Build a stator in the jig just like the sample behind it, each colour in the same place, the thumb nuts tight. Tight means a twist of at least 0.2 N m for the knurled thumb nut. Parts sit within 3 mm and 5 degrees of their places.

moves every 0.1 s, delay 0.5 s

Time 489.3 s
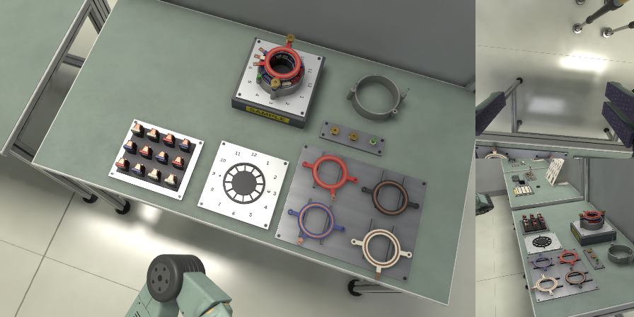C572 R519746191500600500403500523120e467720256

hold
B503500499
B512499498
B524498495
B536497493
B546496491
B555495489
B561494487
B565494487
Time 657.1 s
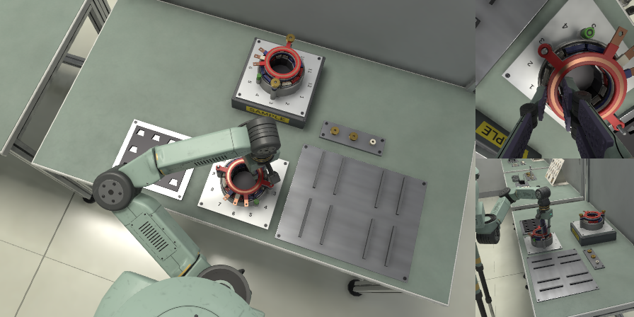C572 R514771331500600500410500456021e429731307

R502479501500498500504
R510470506500487500500
R519468512500473500500
R528480517500460500500
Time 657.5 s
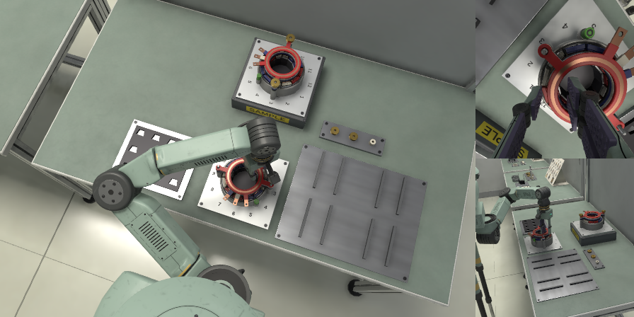C572 R514771331500600500410500456034e429731307

R533495519500453500500e532484515
R535503521500449500500e534499524
R535504521500449500500e533504525
R535504521501449500500e533499519
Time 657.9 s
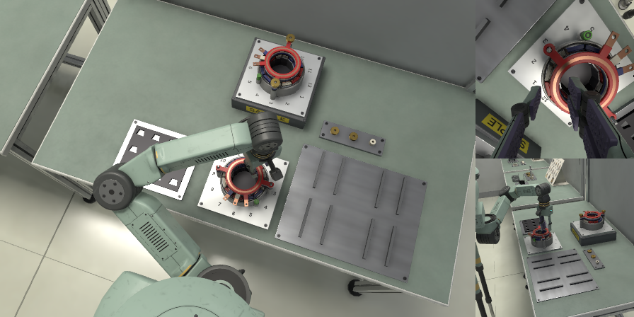C572 R516764331500600500413500450038e432727307

R536504521501449500500e534503519
R536504522501449500500e535504518
R535504521501450500500e535506517
R535504521501449500500e535500512
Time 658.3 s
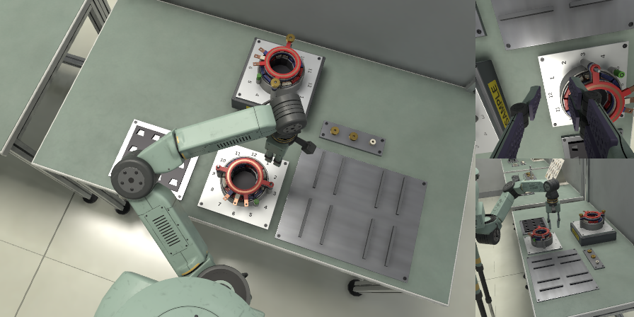C572 R529759339500600499460499408038e445719313

R535504521501449499500e535502511
R535504522501449499500e537504510
R534505521501450500500e537502507
R535504521501449500500
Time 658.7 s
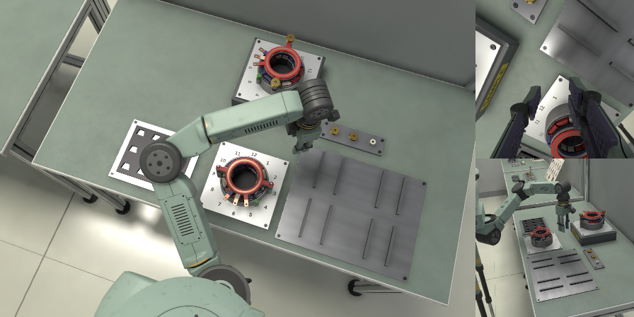C572 R543760348499600499532499405038e460719321

R535505521501449500500
R532514519501454500500
R526525516501462500500
R516535510501476500500
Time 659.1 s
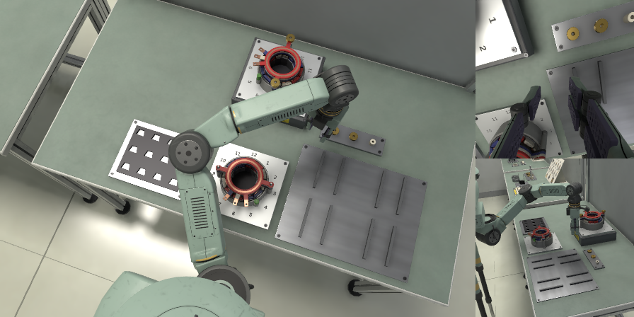C572 R558761357500600499587500451038e475720326

R507540505501490499500
R501535501
R500523500
R500511500
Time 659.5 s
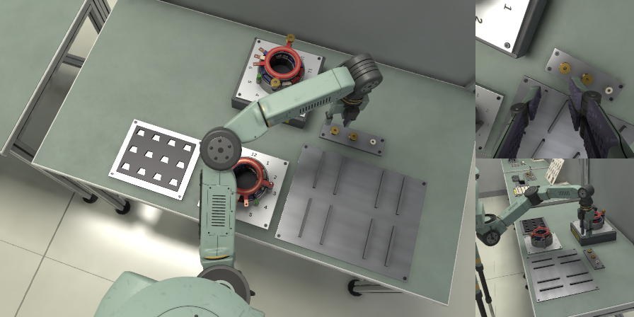C572 R572764365500600499598501520038e492720327

R500504500
R500501500500500500500
hold
R500501500
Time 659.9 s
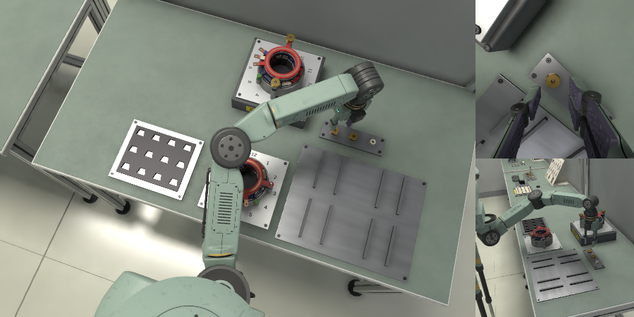C572 R576779368500600500591500541038e495725330

R499505499
R498511499
R498516499
R498517500
R499515500
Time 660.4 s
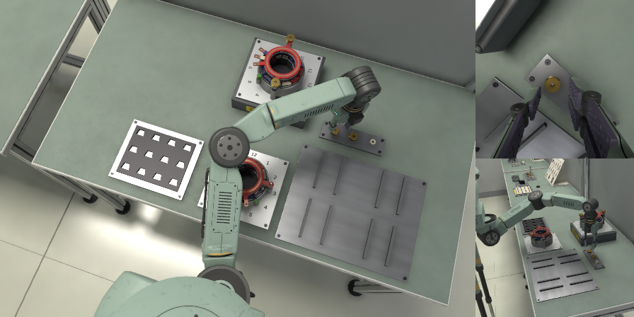C572 R577782368500600500591500541038e494727330

R499511500
R500506500
hold
hold
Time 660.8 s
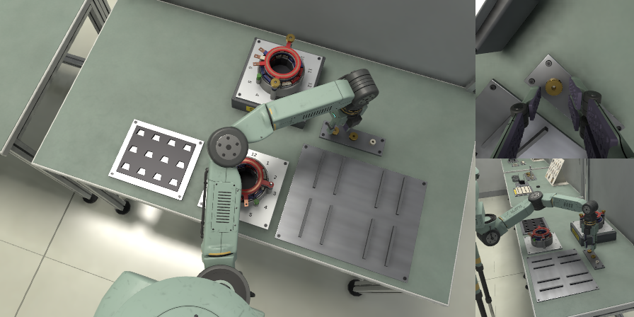C572 R576786367500600500591500541038e493728331

R500500500500500500481
hold
hold
hold
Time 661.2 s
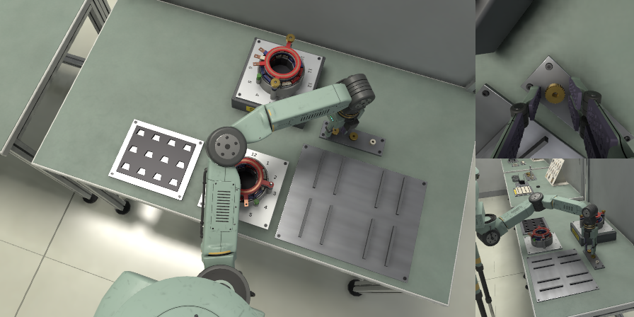C572 R576790367500600500591500541038e492730332

hold
hold
R500500500500500500493
R500500500500500500504
hold
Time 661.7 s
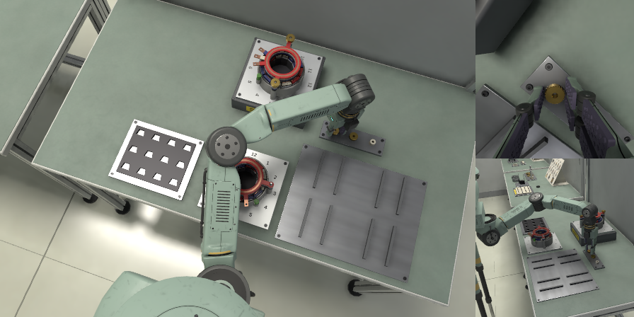C572 R576790367500600500591500541025e492730332

hold
hold
hold
hold
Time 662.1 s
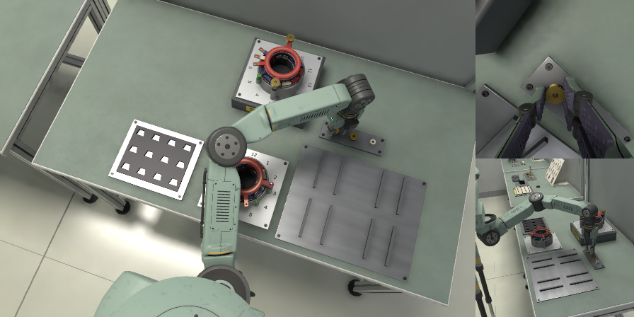C572 R576791367500600500591500541024e492730332

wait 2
R500494500
R500486500
R500475500
R500465500
R498449498500499500500
R494440493500497501500e501481491
R479447480500492501500e481484492
R463465467500486501500e459490494
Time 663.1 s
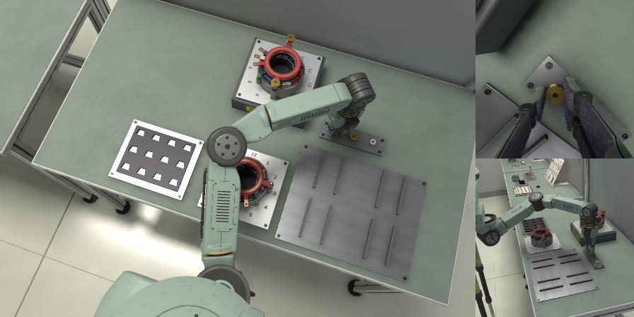C572 R576788367500600500591500541024e493729331

R452482458499482500500e442495493
R448495454499480500500e438498490
R446503452498480501500e439506489
R446503451498480501500e441506484
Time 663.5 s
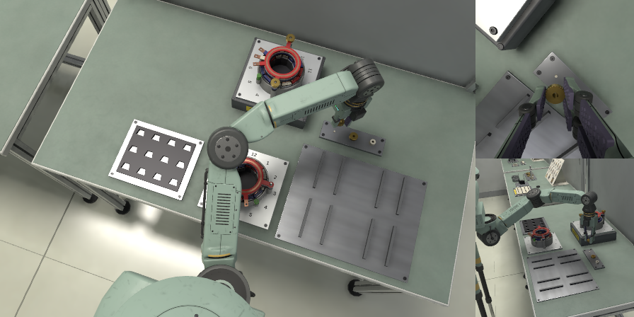C572 R575768366500600500590500543024e494721328

R445502451498479501500e442501476
R446503451498479501500
R452505456498482501500
R461507465499485500500
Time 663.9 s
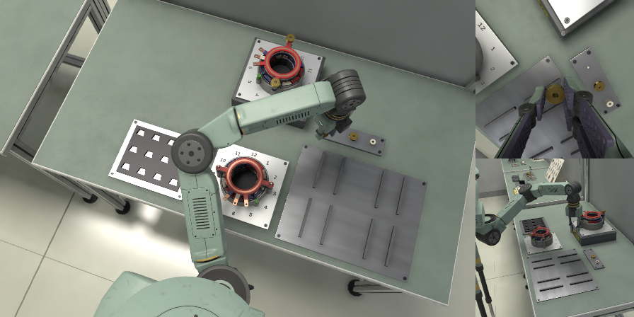C572 R557759350501600502578498562024e472718325

R474510477499490500500
R487513487498495501500
R495510495
R499504498500499500500
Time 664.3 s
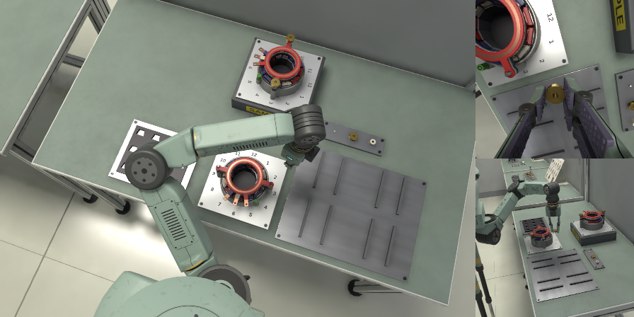C572 R535760330500600501557499582024e448718315

hold
R500500500500500500500
R500501501500499500500
R500503500500490500500e499498498
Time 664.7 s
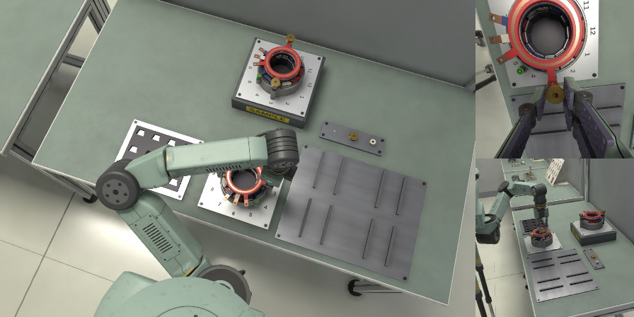C572 R523763320500600500544500590024e435719306

R499505499500482500500
R499506500500480500500
R499507500500483500500
R500507500500489500500
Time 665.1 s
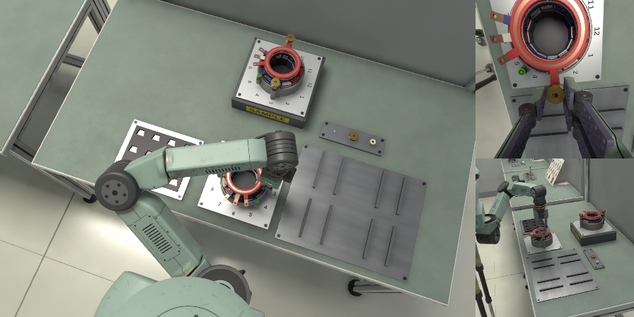C572 R523764319500600500543500590024e435719306

R500506500
R500504500
hold
hold
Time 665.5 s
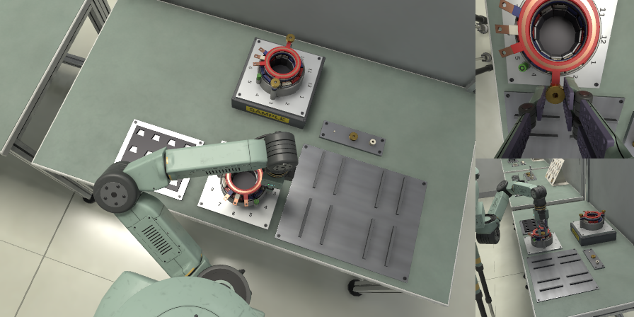C572 R523766319500600500524500597024e435717304

R500501500500512500500
R500501500500527500500
R500501500500543500500e501529520
R500501500500554500500
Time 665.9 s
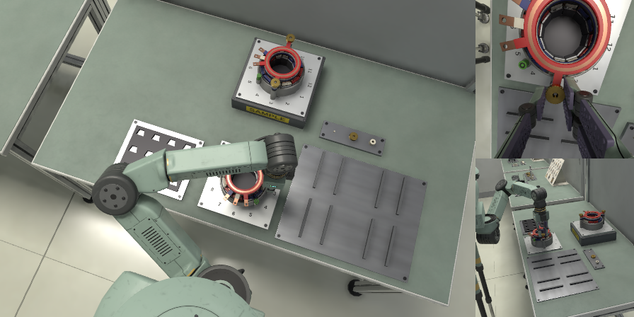C572 R523768319500600500515500599024e434715303

R501501500499561500500
R501501500499561500500e502520513
R501501500500563500500e501508505
R500501500500562500500e499500499
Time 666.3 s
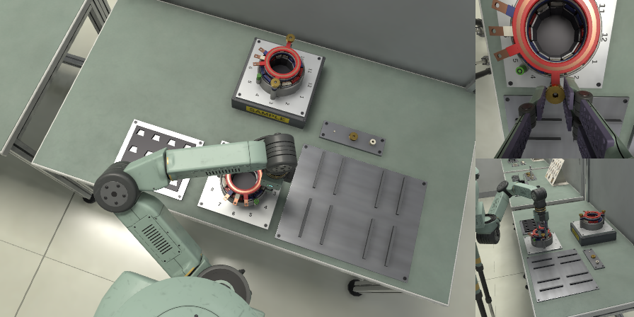C572 R523768319500600500538500592024e434718305

R500501500500562500500e500503501
R500501500499562500500e500502501
R500501500500563500500e500500500
R500501500500562500500e500499499
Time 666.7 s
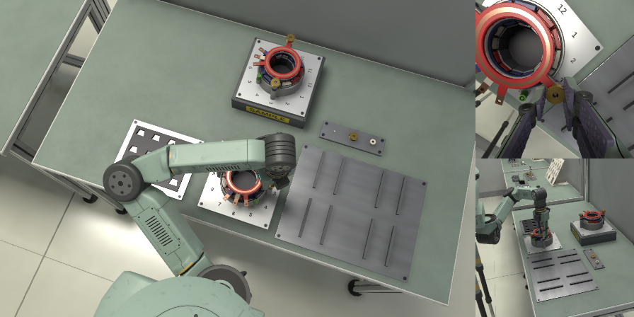C572 R523768320500600500595500532024e436730313

R500501500500560500500e500499499
R500501500500562500500e502503502
R500501500500563500500e501501501
R500501500500561501500e500497499
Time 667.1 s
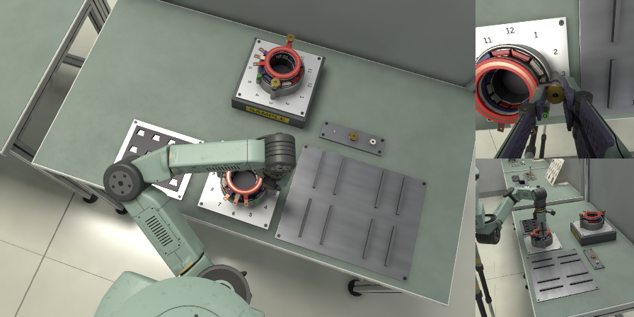C572 R523768320500600500585500447024e436731313

R500501500500562501500e500497499
R500501500500561500500e500500500
R500501500500562500500e500502501
R500501500500562500500e500501500
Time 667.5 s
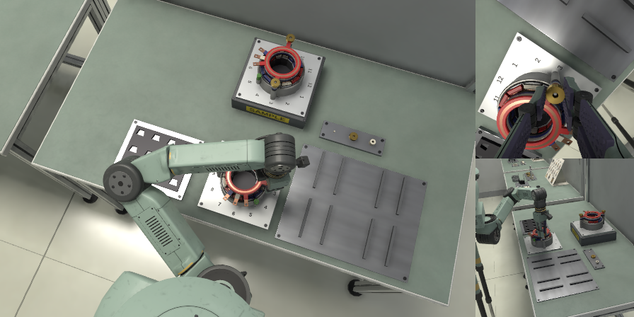C572 R523768320500600500513500401024e436731313

R499501500500561500500e501503501
R499501500500561500500e500501500
R500501500500560501500e501501502
R500501500500562501500e500498500
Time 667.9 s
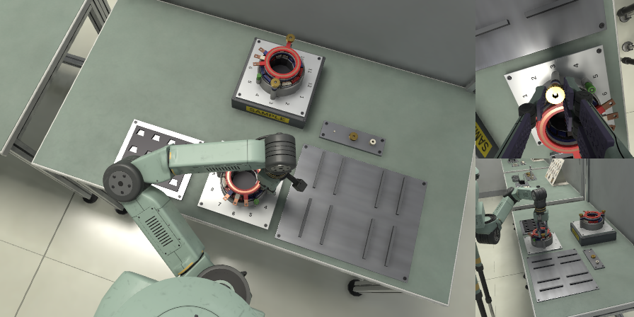C572 R523768320500600500432500427024e436730313

R500501500500563500500e499497498
R499501501500560500500e500505502
R500501501500549500500
R500501501500535500500
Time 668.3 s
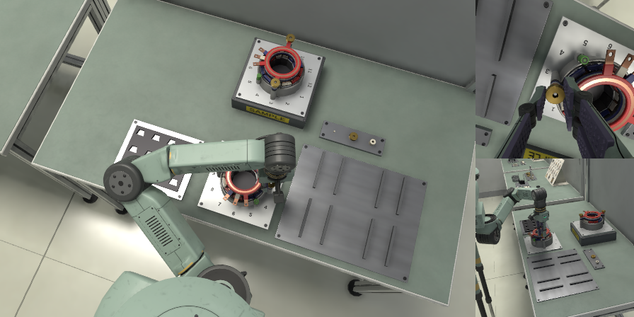C572 R523768319500600500400500505023e436731313

R500501501500520500500
hold
hold
hold
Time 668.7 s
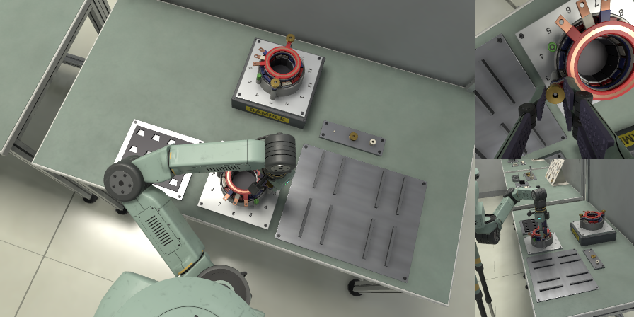C572 R523769319500600500439500579023e436731313

R500500500500500500500
hold
hold
hold
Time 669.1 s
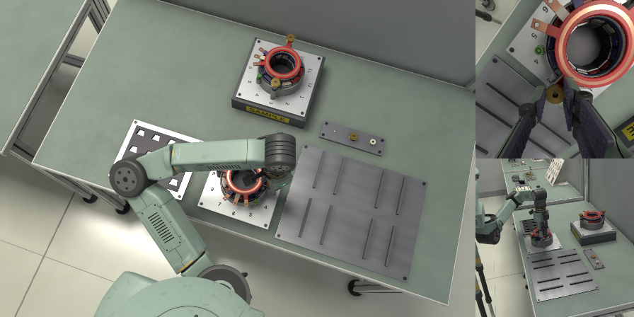C572 R523769319500600500460500592023e437736316

R500501500500487500510e494484490
R500501501500473500508
R500501501500458500500
R501500500500448500500e495469480
R500500500501441500500e496470480
R500499500501440500500e498486490
R500500500500440499500e499502500
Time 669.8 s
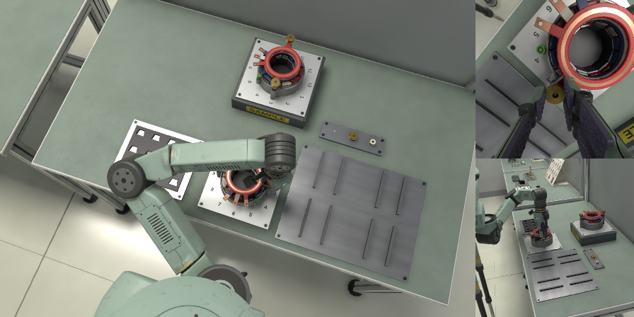C572 R523769319500600500450500586026e437734315

R500500501500441499500e499501500
R500500500500441500500e500498499
R500500500500440500500e500500500
R500500500500441500500e500502501
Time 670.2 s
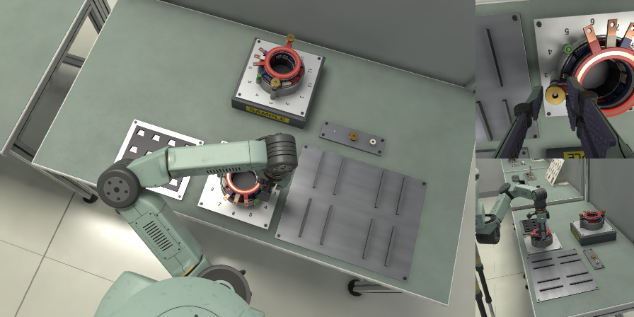C572 R523769319499600500405499530032e435722308

R500500501500441500500e500502501
R500500500500441500500e500497498
R500500500500440500500e499498498
R500500500500440500500e499501501
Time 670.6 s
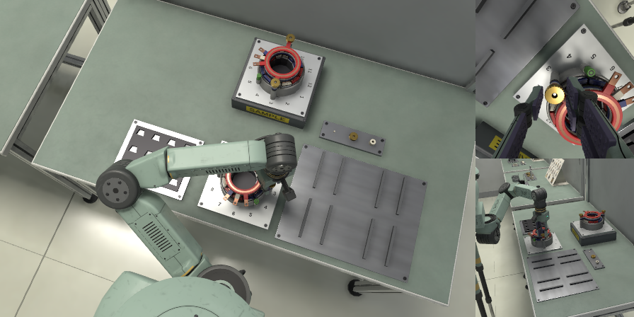C572 R523769319500600500415500447032e435722307

R500500500500440500500e500502501
R500500500500441500500e500501501
R500500500500441500500e499498498
R500500500500440500500e499499499
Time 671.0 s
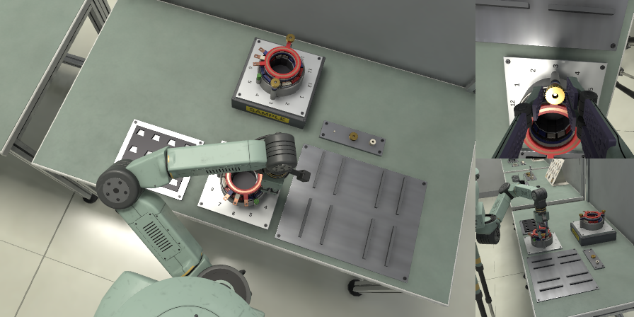C572 R523769320500600500483500401032e435722307

R499500500500440500500e500502501
R500500500500441500500e500505503
R500500499500441500500e500500500
R500500499500441500500e501499499
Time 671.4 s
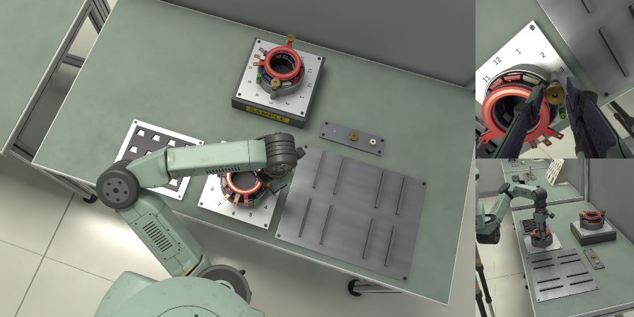C572 R523769320500600500563500423032e435722307

R500500500500440500500e500500500
R500500500500440500500e501501501
R500500500500443500500e501492495
R500500500500453500500
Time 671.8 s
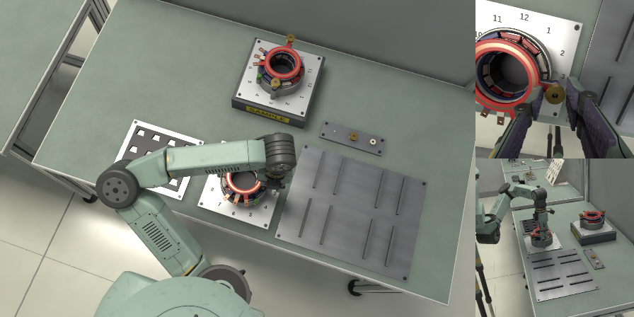C572 R523769320500600500600500497032e434722307

R500500500500467500487e500490493
R500500500500493500500
R500500500500519500500e501518513
R500500500500541500500
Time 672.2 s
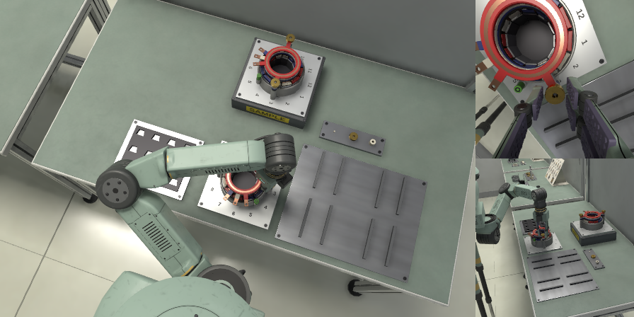C572 R523769319500600500568500574032e434722307

R500500500500555500500
R500500500500561500500e505524516
R500500500500561500494e503514509
R500500500500561500500e501505503
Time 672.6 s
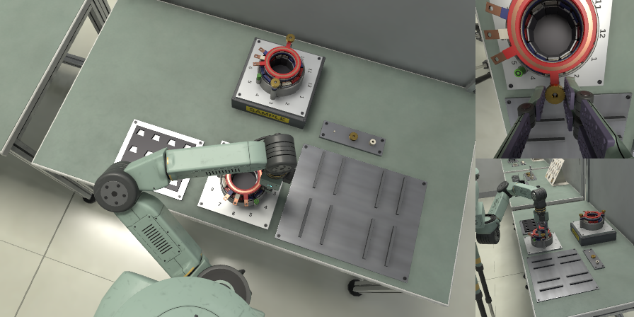C572 R523769319500600500541500591024e434719305

R500500500500561500500e501500500
R500500500500562500500e501498499
R501500500500561500500e500497499
R501500500500561500500e501501501
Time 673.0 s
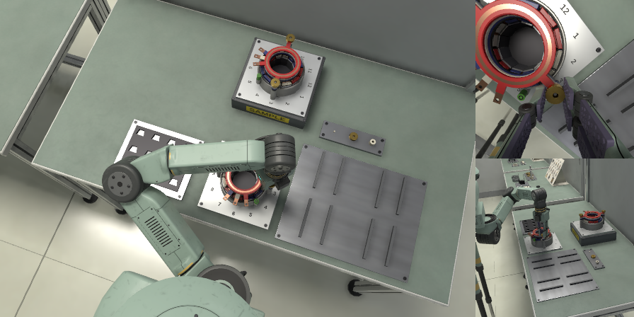C572 R523769320500600500593500536023e435730312

R500500500500562500500e502501501
R500500500500562500500e501500500
R500500500500561500500e500498499
R500500500500561500500e500498499
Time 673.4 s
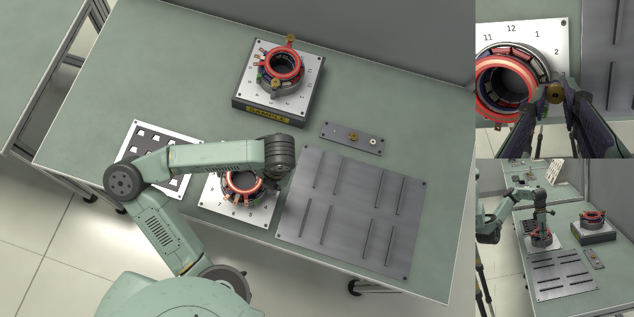C572 R523769320500600500587500451023e435731313

R500500499500561500500e501501501
R500500499500561500500e501501501
R500500500500562500500e500498499
R500500500500562500500e500498499
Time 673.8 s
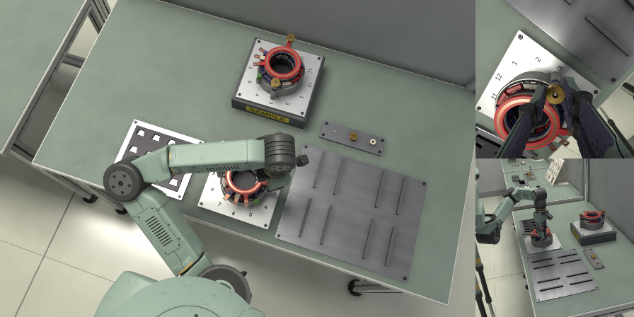C572 R523769320500600500518500402023e436731313

R500500500500562500500e501503502
R500500500500561500500e501502502
R500500500500562500500e500498499
R500500500500562500500e500498499
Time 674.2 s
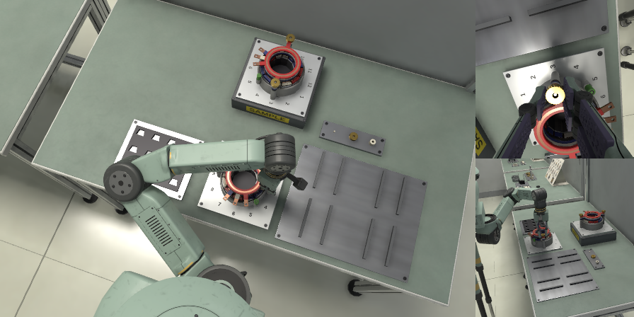C572 R523769320500600500436500423023e436731313

R500500500500562500500e500500500
R500500500500561500500e500502501
R499500500500560500500e502512507
R500500500500549500500
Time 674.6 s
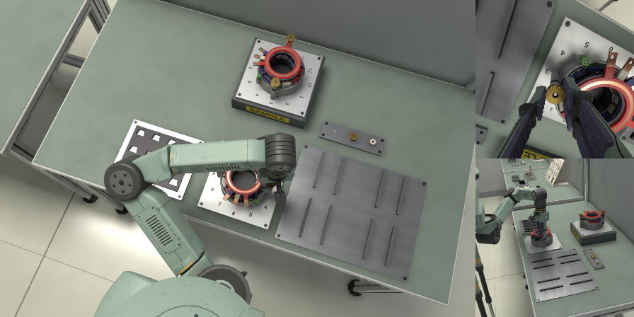C572 R523769319500600500400500500023e436731313

R500500501500536500500
R500500501500520500500
hold
R500500500
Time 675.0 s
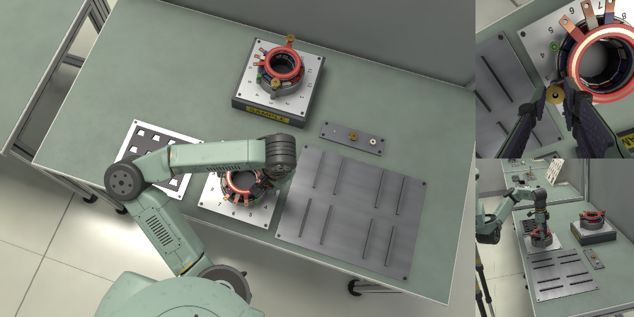C572 R523769319500600500437500577023e436731313

hold
R500500500500498500510
R500500500500488500509
R500500500500474500500e495485491
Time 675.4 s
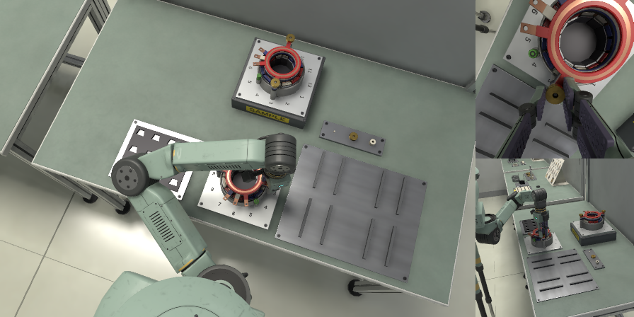C572 R523769319500600500476500597023e438738317

R500500500500458500500
R500500500500447500500e492469480
R500500500500440500500
R500499500501439500500e496473482
R500499500500440500500e498488492
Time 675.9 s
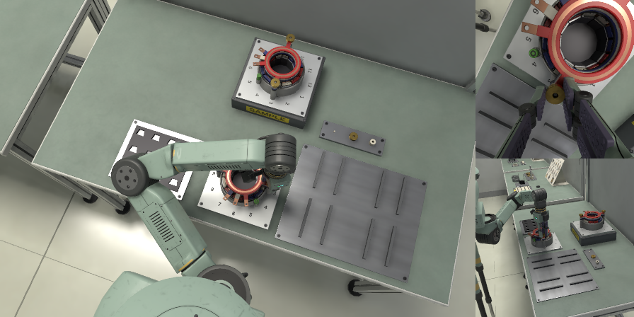C572 R523769319500600500470500595023e438737317

R500500500500438499500e498495496
R500500501500438499500e499499498
R500500500500439500500e500502501
R500500500500439500500e501505503
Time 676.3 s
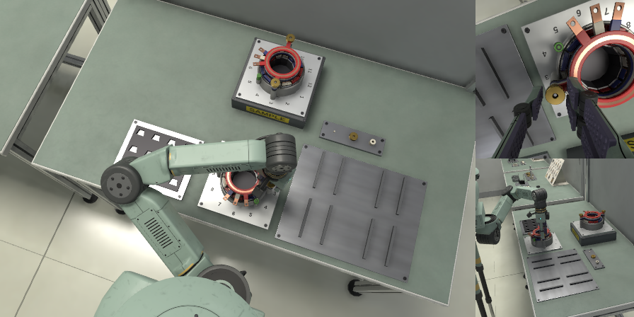C572 R523769319500600500415500552032e435725310

R500500500500438500500e500500500
R500500500500440500500e500498499
R500500500500438500500e500498499
R500500500500439500500e500500500
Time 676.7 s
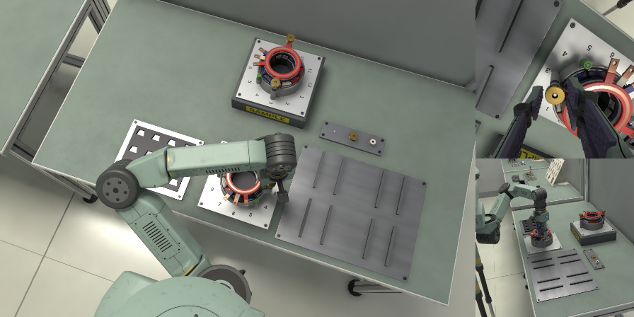C572 R523769320500600500405500469032e434722307

R499500500500438500500e500501500
R499500500500439500500e500502501
R500500500500438500500e500499499
R500500500500440500500e500498499
